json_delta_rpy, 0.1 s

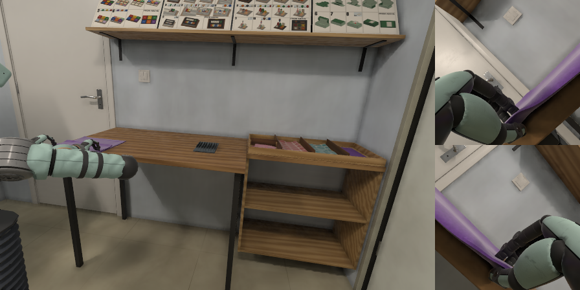R 614 -117 810, 74 0 -67, 67 0 74, 8, tips 13 28 105, 18 49 106, 4 50 106. L 614 121 811, 74 0 -67, -67 0 -74, 9, tips 13 -28 105, 18 -50 106, 3 -49 106. Base. Camera -295 -850 1158, 95 13 -27, 15 -99 6

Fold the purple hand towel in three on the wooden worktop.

{"right": {"position": {"x": 0.1, "y": 0.0, "z": 0.6}, "grip": 0.00, "index": {"index_x": 0.1, "index_y": -1.1, "index_z": 0.0}, "middle": {"middle_x": 0.0, "middle_y": -0.9, "middle_z": 0.3}}, "left": {"grip": 0.00, "thumb": {"thumb_x": 0.0, "thumb_y": -1.5, "thumb_z": 0.1}, "index": {"index_x": 0.1, "index_y": 1.8, "index_z": -0.2}, "middle": {"middle_x": 0.0, "middle_y": 1.9, "middle_z": -0.3}}}
